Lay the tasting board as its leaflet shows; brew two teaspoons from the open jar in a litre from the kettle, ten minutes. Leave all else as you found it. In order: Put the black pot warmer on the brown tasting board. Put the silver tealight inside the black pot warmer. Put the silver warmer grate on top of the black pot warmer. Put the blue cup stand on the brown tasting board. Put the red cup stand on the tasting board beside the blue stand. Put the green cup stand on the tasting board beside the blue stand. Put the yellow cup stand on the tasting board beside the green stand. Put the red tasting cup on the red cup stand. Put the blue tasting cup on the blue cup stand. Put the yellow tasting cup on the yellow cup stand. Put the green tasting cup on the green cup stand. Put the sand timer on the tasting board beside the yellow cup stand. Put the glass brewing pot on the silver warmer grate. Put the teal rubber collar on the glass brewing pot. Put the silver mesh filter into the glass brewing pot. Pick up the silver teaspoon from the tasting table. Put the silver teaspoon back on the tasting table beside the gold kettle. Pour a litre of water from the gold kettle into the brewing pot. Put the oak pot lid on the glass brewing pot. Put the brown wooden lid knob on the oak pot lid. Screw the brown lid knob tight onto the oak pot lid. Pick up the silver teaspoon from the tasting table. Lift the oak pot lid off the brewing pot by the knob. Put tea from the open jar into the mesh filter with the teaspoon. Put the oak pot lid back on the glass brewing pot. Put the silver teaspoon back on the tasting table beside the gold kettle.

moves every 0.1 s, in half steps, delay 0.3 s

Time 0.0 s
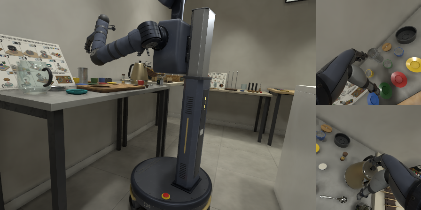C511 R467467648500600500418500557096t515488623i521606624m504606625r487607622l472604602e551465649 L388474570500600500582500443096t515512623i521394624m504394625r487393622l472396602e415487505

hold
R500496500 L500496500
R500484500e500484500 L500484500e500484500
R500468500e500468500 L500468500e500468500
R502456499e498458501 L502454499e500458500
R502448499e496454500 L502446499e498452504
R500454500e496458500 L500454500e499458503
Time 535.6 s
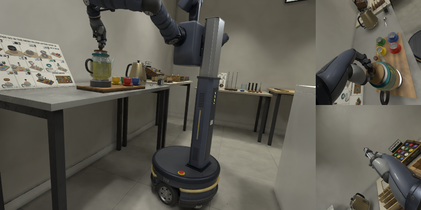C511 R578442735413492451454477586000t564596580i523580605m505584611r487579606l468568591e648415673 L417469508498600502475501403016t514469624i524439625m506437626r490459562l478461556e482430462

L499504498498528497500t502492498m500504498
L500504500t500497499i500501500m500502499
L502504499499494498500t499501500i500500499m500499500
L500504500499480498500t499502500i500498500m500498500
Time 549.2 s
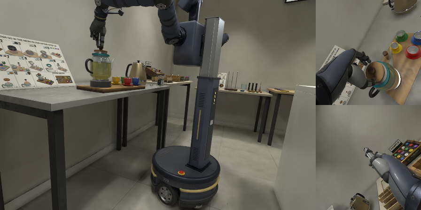C511 R578442735413492451454477586000t564596580i523580605m505584611r487579606l468568591e648415673 L417469507500600500564500424048t515485624i523422626m506422625r490460566l478461559e504416458

L500500504499470503500
hold
L498502497500500500500
hold
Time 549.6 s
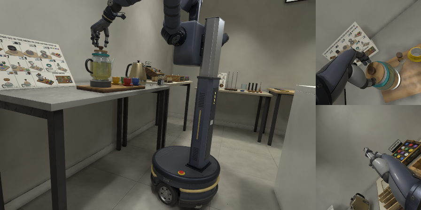C511 R578442735413491451454477586000t564596580i523580605m505584611r487579606l468568591e648415673 L417469508500600501592501460048t515485624i523422626m506421625r490460566l479461559e509399465

hold
L501498502500504500500t500492500i500509500m500508501
L501498502500508500500t500488500i500513500m500511501
L500500500500508500500t500488500i500513500m500512500
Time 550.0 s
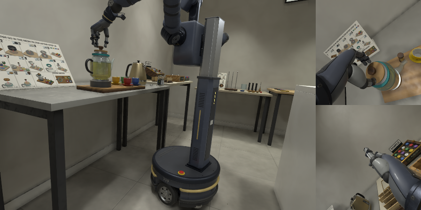C511 R578442735413492451454477586000t564596580i523580605m505584611r487579606l468568591e648415673 L417469507499600501592501461048t515485624i523422626m506421625r490460566l479461559e509397467

L499502498500508500500t500489500i500514500m500513500
L499502498500510500500t500490500i500507500m500511500
L502502499500510500500t500502500i500501499m500506500
L502506499500510500500t500494498i499506498m500502498
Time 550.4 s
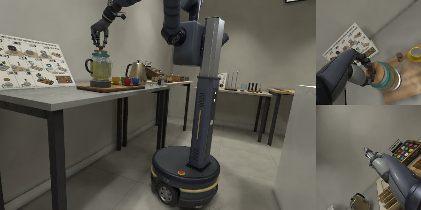C511 R578442735413492451454477586000t564596580i523580605m505584611r487579606l468568591e648415673 L417469508499600501590501456022t515472625i524436626m506435626r490460566l479461559e509400465

L500510500500510500500t500492497m500503497r500500498l500500499
L500512500499512498500m500502498r500500497l500500498
L500514500499520498500t500491498
L499514498499538498500l500500498
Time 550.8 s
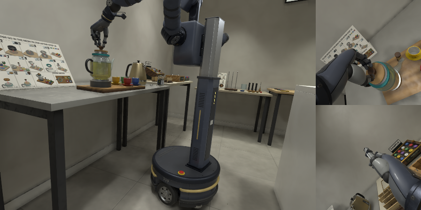C511 R579442735413491451454477586000t564596580i523580605m505584611r487579606l468568591e648415673 L417469508499600501586502449019t515473625i524439626m506438625r490460566l479461559e508404462

L499514498499556498500
L499514498499564498500
L499512498500566500500
L499512498500566500500t495492498r500499499
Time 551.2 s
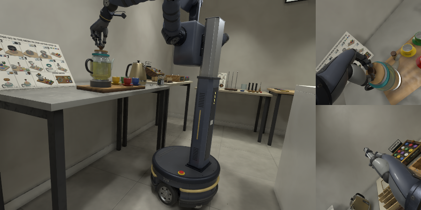C511 R579442735413491451454477586000t564596580i523580605m505584611r487579606l468568591e648415673 L417469508499600501574502433019t517472624i524438626m506439625r490460563l478461557e507411460

L499510498499562498500
L497510499499538498500
L497510499499514498500
Lt496489497i499506498
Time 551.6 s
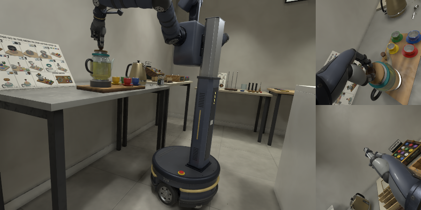C511 R579442735413491451454477586000t564596580i523580605m505584611r487579606l468568591e648415673 L417470508499600502534502406019t518472624i524438626m506438625r490459563l478461557e498424457

Lt496488497m501504499r500500499l501500499
hold
Lt496486496i499507498m500506498r500500498l500499499
hold
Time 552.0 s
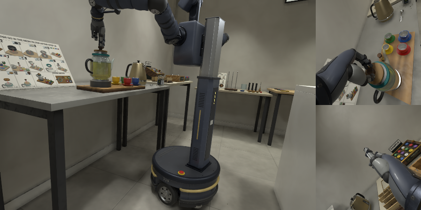C511 R579442735413491451454477586000t564596580i523580605m505584611r487579606l468568591e648415673 L417470508499600501523502403020t517472624i524439626m506437625r490459562l478461556e494426458

Lt496484495i499508497m500507497l500499499
hold
Lt497482495i498509497m500508497r500499499l501500499
L497506499t497481494m500509497
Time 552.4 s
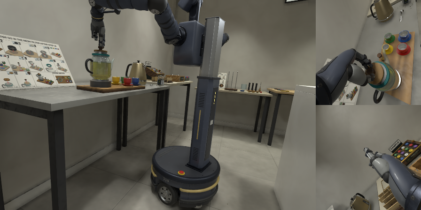C511 R579442735413491451454477586000t564596580i523580605m505584611r487579606l468568591e648415673 L417470508499600501523501403019t516472624i524439626m506437625r490459560l478460555e494426458

L497504499
L497502499t497479494i498510497m500510497r500499499l500500499
L497500499
L497500499
